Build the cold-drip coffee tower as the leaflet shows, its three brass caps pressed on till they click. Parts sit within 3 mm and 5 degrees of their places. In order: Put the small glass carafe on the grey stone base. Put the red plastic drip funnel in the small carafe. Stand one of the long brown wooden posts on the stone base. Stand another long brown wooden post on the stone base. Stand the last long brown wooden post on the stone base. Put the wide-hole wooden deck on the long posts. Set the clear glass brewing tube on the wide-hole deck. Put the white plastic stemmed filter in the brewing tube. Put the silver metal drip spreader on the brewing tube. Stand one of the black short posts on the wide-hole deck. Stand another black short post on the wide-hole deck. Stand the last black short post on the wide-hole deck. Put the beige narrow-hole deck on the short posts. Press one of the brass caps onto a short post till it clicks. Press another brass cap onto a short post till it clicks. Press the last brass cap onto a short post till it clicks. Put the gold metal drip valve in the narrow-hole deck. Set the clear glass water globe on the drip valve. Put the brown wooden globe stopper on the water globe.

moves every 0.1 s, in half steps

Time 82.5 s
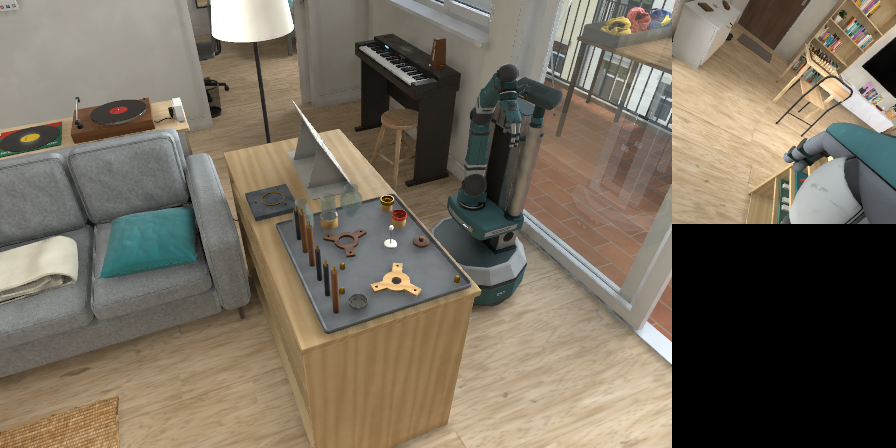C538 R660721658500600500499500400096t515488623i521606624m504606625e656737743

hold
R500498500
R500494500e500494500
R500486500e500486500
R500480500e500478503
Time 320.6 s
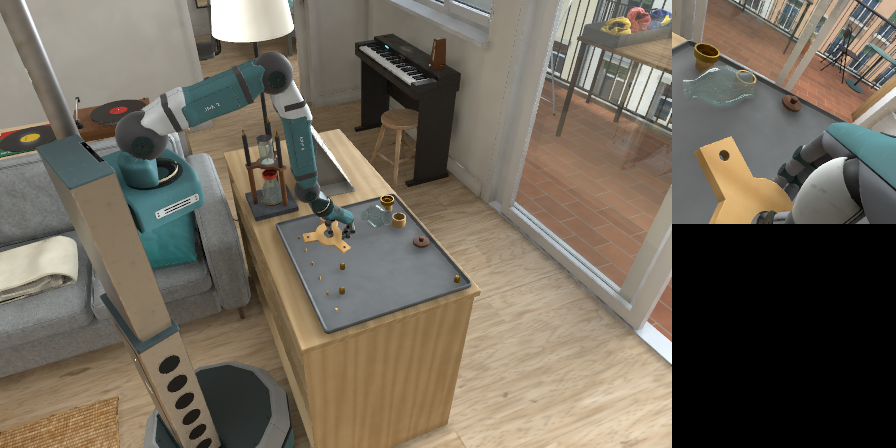C538 R493744546486598516599513508020t515527624i520563625m504562625e458603526

R508490504509526516500
R507490503509526516500
R505490504509526516500
R505490504507526517500
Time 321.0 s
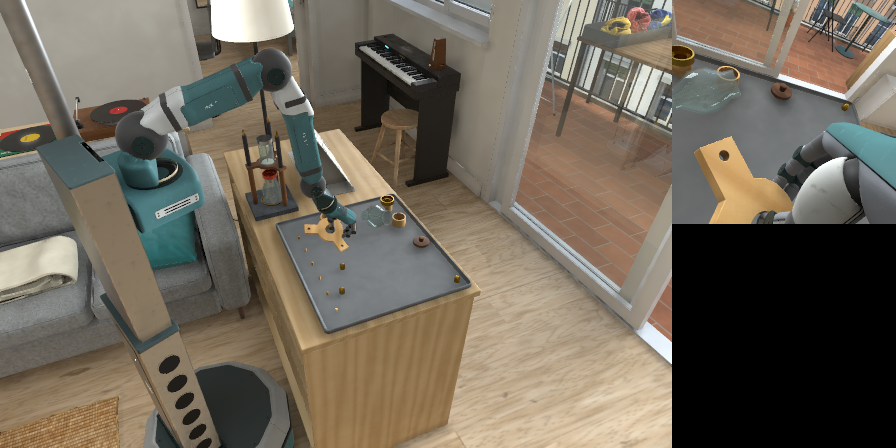C538 R494742547479594526597524491020t515527624i520563625m504562625e457600526

R505490504507526517500
R505492504505526518500
R507492503504526517500
R505492504504526517500
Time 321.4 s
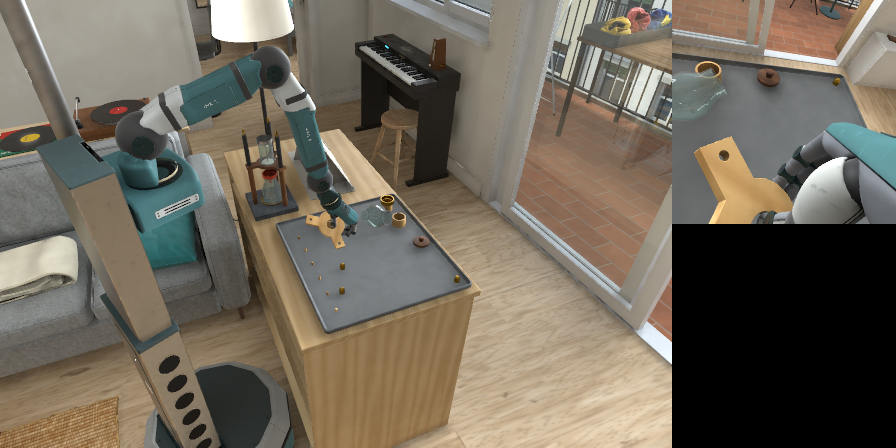C538 R495740549473590534590536475020t515527624i520563625m504562625e457599526

R504492502504528517500
R502492503503528518500
R502492503501526516500
R505492504501526516500
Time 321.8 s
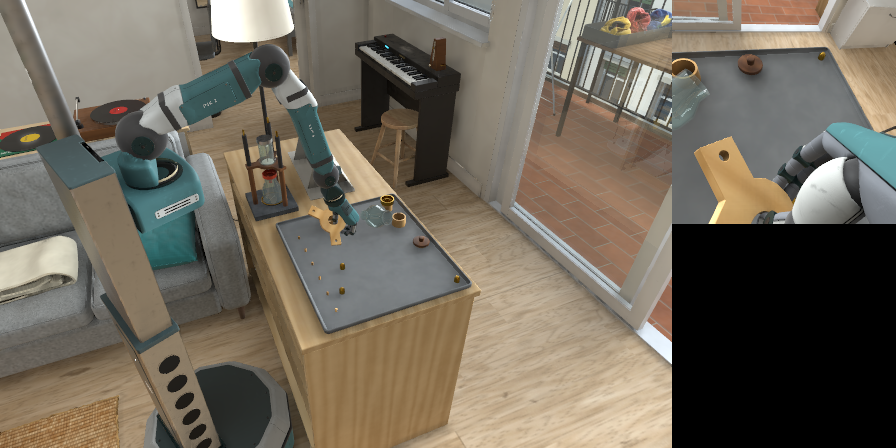C538 R495738550470586542578547459020t515527624i520563625m504562625e456598526

R505494504500526517500
R503494505500526517500
R502492503499526516500
R505492504498526514500
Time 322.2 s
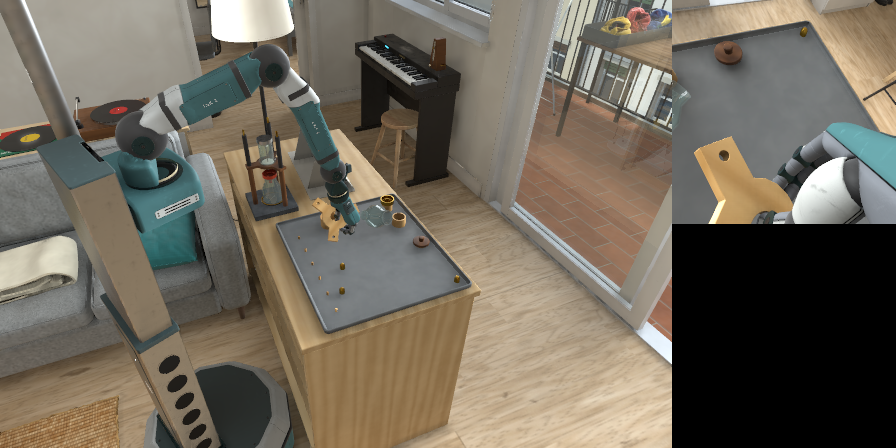C538 R496737551469582547563555445020t515527624i520563625m504562625e456598526

R502492503498524514500
R502494503498520511500
R501496502499514508500t500523493m500490496
R501498502499508506500
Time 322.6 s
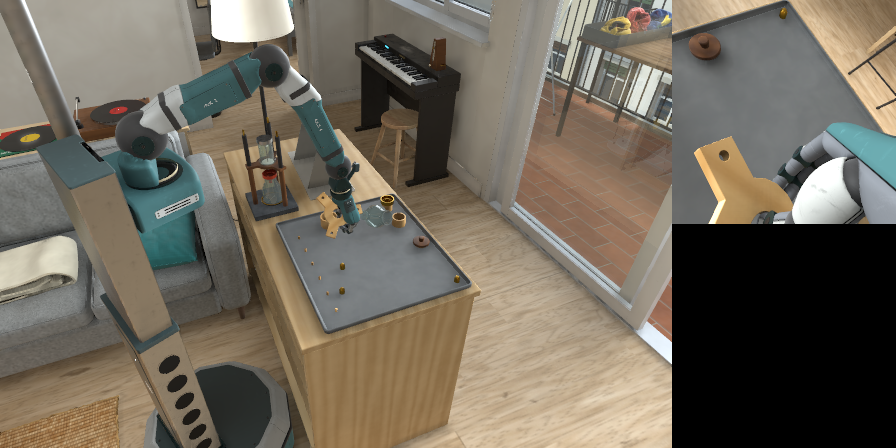C538 R497736551470581551550559436020t515527624i520563625m504562625e456598527

hold
R500500500500500500500
hold
hold
R500498497500504503500
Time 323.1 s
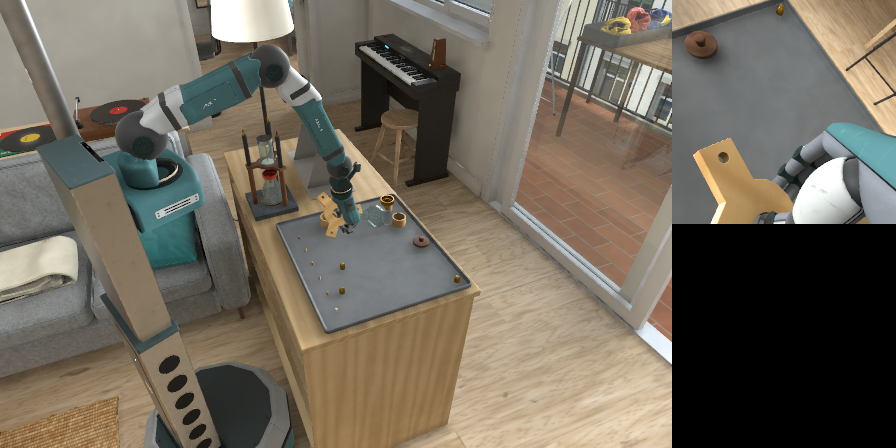C538 R497736552470580551548559435020t514527624i520563625m504562625e456599527

R500494497499508506500
R500492497499512508500
R500488497497516509500
R499488496495522513500
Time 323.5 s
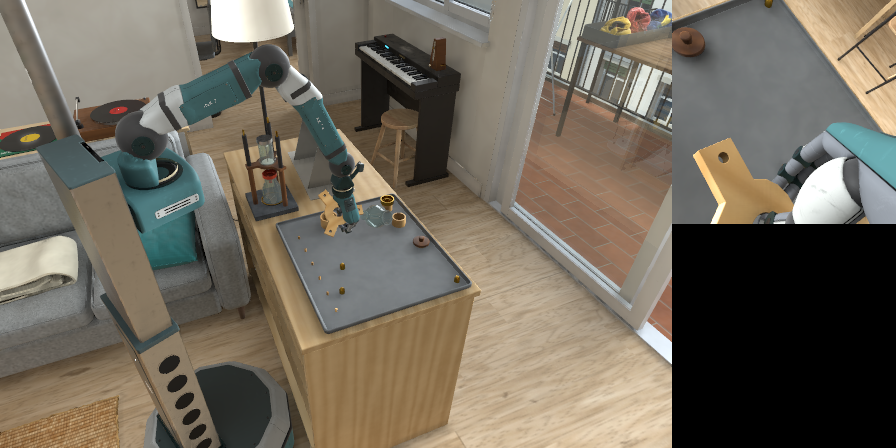C538 R497734551470580552540560431020t514527624i520563625m504562625e456598526

R501488494493524515500
R501486494491524516500
R499484496491524516500
R500484497490526517500
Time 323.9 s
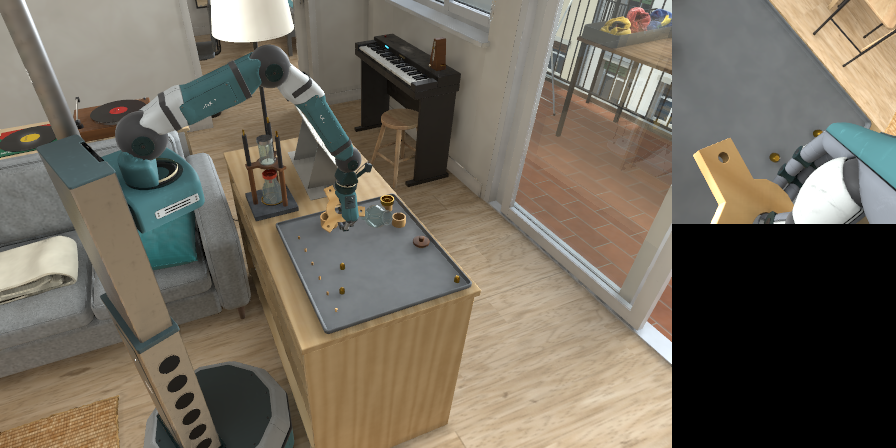C538 R497731550470579553520560422020t514527624i520563625m504562625e456598526

R499486496490526517500
R499486496489524515500
R501484494489524515500
R499484496488524514500
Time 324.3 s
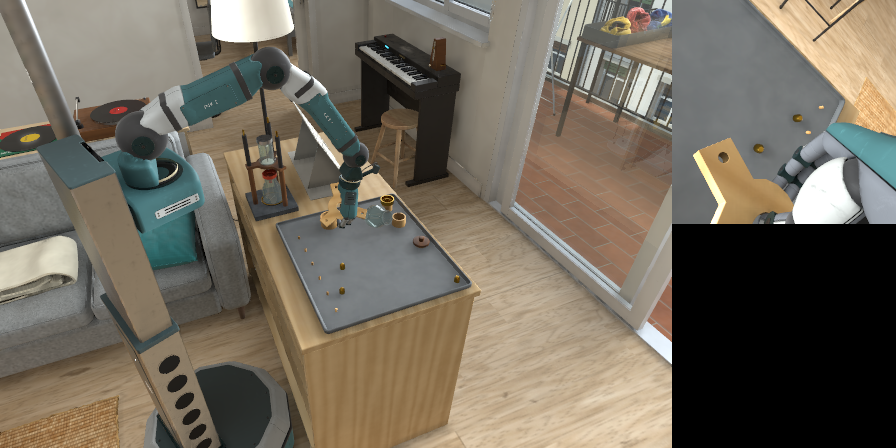C538 R497728549471580552499554416020t514527624i520563625m504562625e457600526

R499484496488524514500
R499482496486524512500
R499482496486526512500
R499482496485526510500
